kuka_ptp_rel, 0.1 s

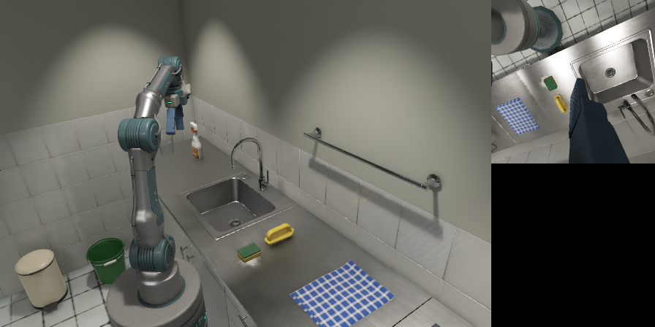R joints -95 6 68 0 106 91, -11 433 1504, 0 0 -100, -8 100 0, 90. Torso joints 287. Camera 597 -797 1993, -23 86 -45, 97 23 -6

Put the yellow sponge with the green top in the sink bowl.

PTP_REL {A1 1.70, A2 -0.96, A3 4.35, A4 -0.15, A5 -3.17, A6 -3.74}
